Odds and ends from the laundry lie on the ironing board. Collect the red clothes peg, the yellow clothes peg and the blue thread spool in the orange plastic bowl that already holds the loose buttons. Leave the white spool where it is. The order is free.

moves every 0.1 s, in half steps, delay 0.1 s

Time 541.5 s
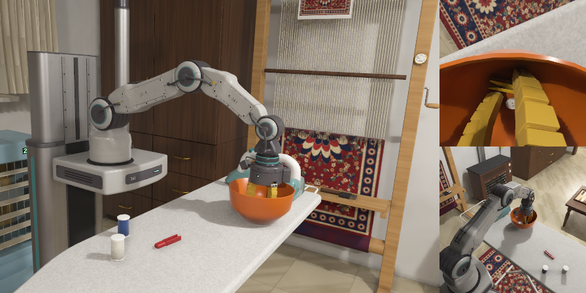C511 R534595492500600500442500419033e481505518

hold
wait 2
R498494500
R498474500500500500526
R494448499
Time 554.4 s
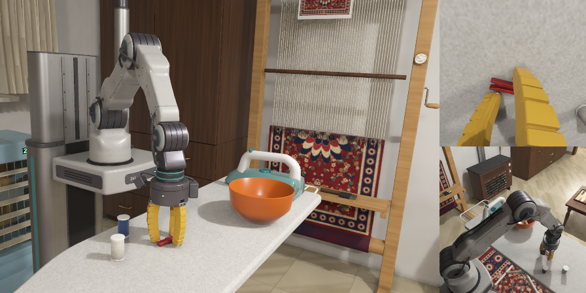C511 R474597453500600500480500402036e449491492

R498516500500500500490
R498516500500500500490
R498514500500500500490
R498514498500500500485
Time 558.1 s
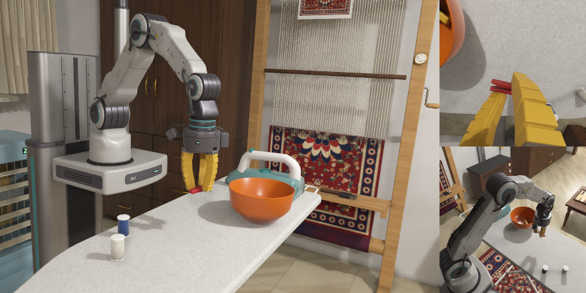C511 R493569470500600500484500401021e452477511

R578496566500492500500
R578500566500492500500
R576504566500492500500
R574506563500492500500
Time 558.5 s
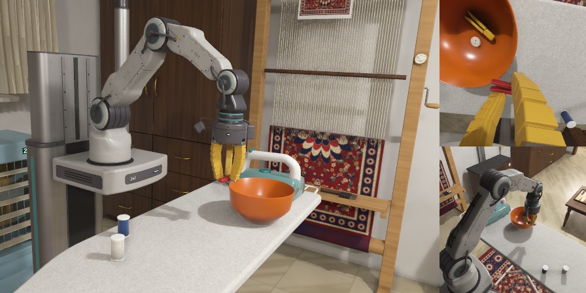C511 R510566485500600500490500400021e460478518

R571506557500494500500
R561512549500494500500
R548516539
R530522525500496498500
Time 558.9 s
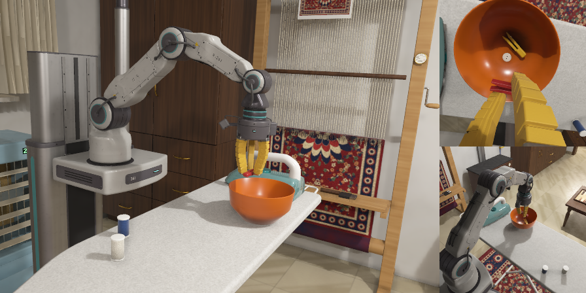C511 R525566498499600500495500400021e469484524

R514526513
R504520503
R500514500
hold
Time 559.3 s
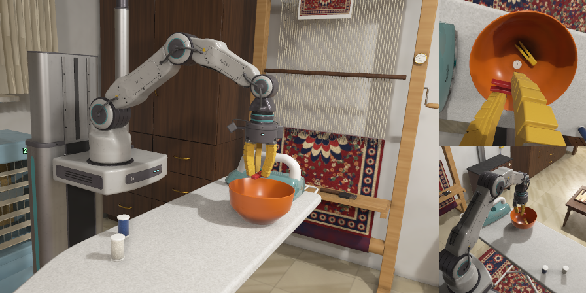C511 R530569501500600500497500400021e472486526

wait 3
R498508498
R496508497
hold
R498508498500500500500
hold
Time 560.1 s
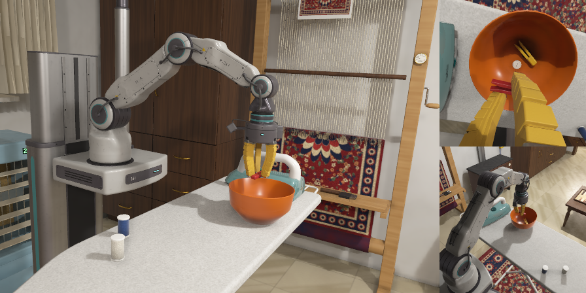C511 R530569501500600500497500400021e472486526

hold
R498524500
R498540500
R500562498
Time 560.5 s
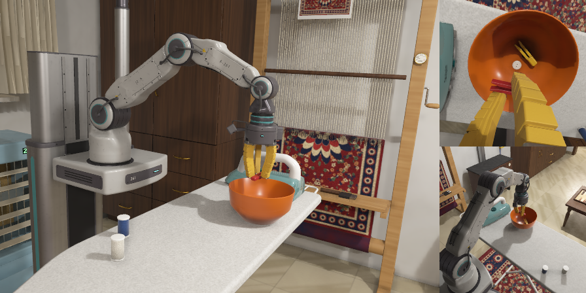C511 R529571501500600500497500400021e472487525

R498576498
R499580496
R499574496
R498564498
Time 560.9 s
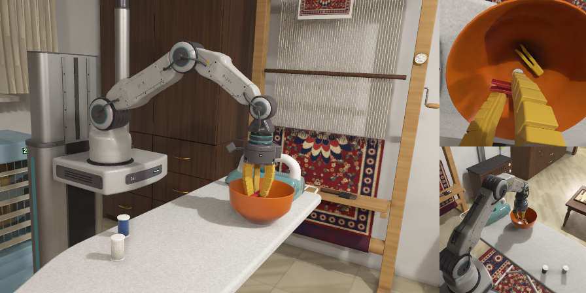C511 R530585501499600500497500400021e476492524

R496552497
R496540497
R497530495500500500514
R498518498500500500508
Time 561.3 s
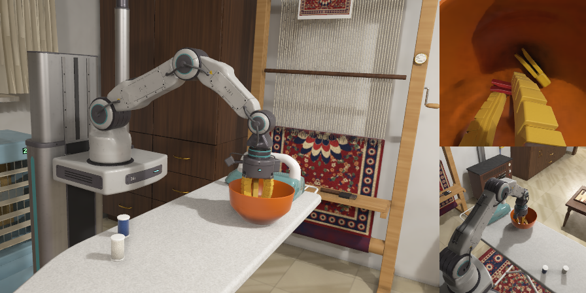C511 R529593501500600500497500400021e478497522

hold
hold
hold
hold
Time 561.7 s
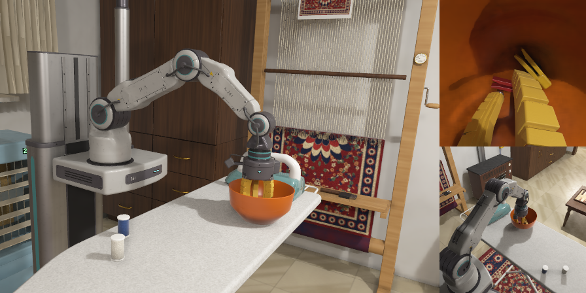C511 R529594500500600500497500400030e479497522

hold
hold
R498496500
R496480499
R492456497
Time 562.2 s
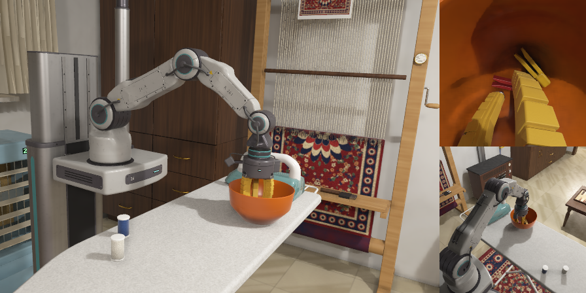C511 R529592500500600500497500400028e478497522

R487436492500500500527
R476422486
R463422481
R446438474
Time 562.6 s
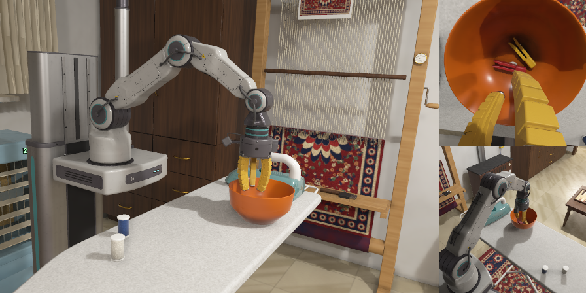C511 R526576498500600500497500400028e473488523

R429462466
R416486455
R411502450
R407512448
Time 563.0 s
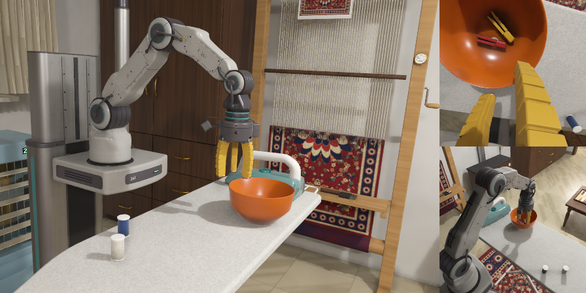C511 R510567491500600500497500400056e461477522

R407518448
R407520450
R408520454
R410518456
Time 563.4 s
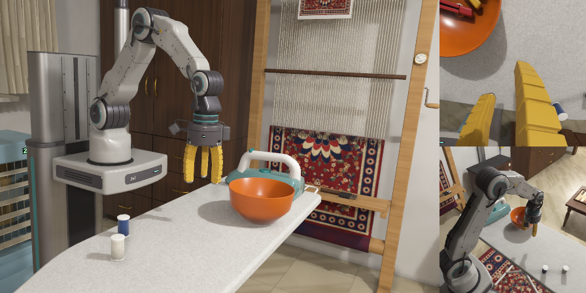C511 R489568480500600500497500400056e450472517

R410518454
R409518450
R409522448
R409522452500500500500
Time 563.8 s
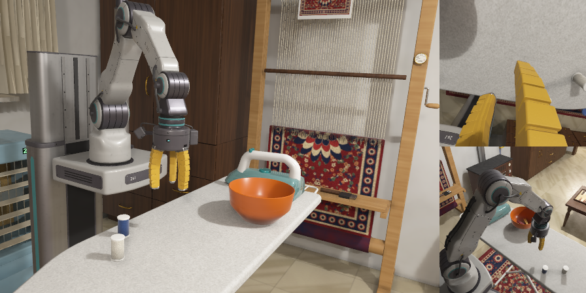C511 R469570469500600500497500400056e440470512

R408522456
R420518460
R435518467
R456516474
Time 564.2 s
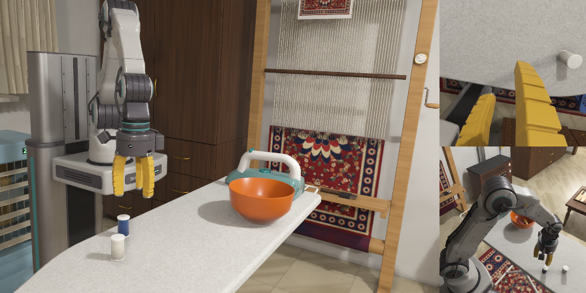C511 R451572460500600500497500400056e431470507

R474512483
R489510492
hold
hold
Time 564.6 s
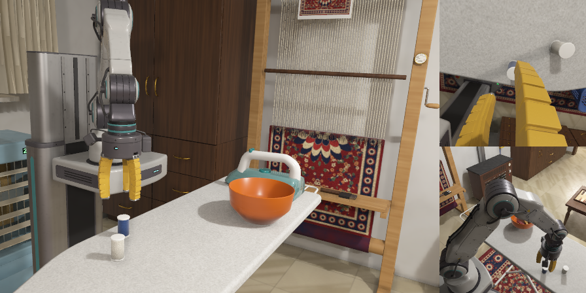C511 R446573457500600500497500400056e428470505

hold
hold
R502510500
R504510501
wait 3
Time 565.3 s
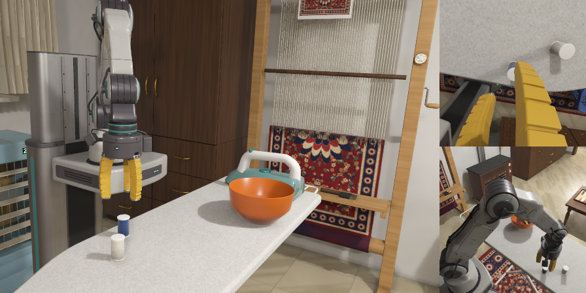C511 R446573457500600500497500400056e428470505

R502524498500500500491
R503540496
R501556496
R499566496
R500564498
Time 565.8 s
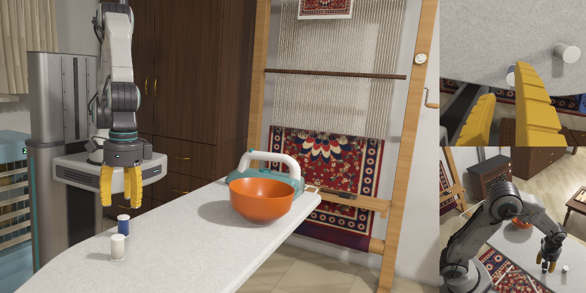C511 R446579457500600500497500400053e430473501

R502556500
R502542500
R500530500
R500520500
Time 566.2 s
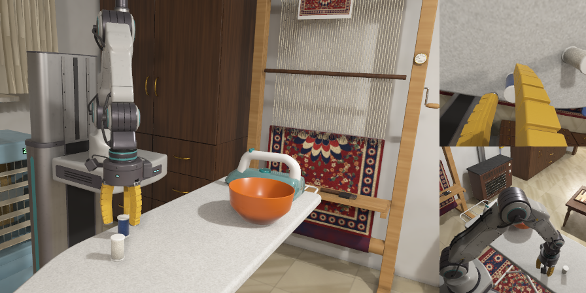C511 R446589457500600500497500400048e432478496

hold
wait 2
R500510500500500500469
hold
hold
